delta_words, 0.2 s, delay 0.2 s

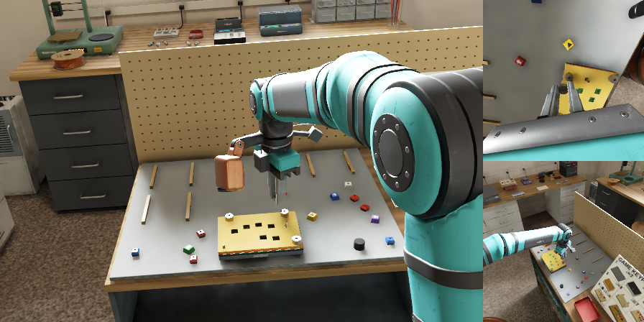R 40 593 904, 0 100 0, 44 0 -90, 17. Base. Camera 1412, -3 49 87, 100 6 0

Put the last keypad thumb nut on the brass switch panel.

R left 37 down 2 near 38 ccw 21 close 4 B500500500
